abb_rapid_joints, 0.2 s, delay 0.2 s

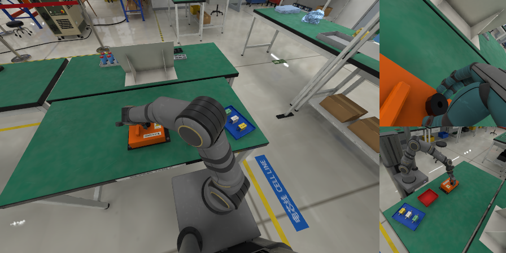R joints -35 22 9 102 -49 46 89, 461 265 78, -1 1 -100, 97 -24 -1, 38, tips 13 14 104, 18 65 105, 3 65 105. Torso joints 460. Base. Head -14 54. Camera 10 142 623, 57 -14 -81, -24 -97 0
MoveAbsJ [-35.0,22.0,9.1,102.0,-49.2,45.7,89.3], vmax, fine, tool0;
g_MoveTo 38.4;
Set_thumb [12.7,13.8,104.4];
Set_index [18.1,64.6,105.5];
Set_middle [3.4,64.9,104.7];
Set_torso [460.4];
Set_base [0.0,0.0,0.0];
Set_head [-14.1,54.4];

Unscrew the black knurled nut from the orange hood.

MoveAbsJ [-43.2,39.1,3.9,75.1,-37.9,81.5,119.7], vmax, fine, tool0;
g_MoveTo 27.9;
Set_thumb [12.7,21.8,104.4];
Set_index [18.1,56.6,105.5];
Set_middle [3.4,57.9,105.8];
Set_base [0.1,0.3,0.0];
Set_head [-14.0,54.3];
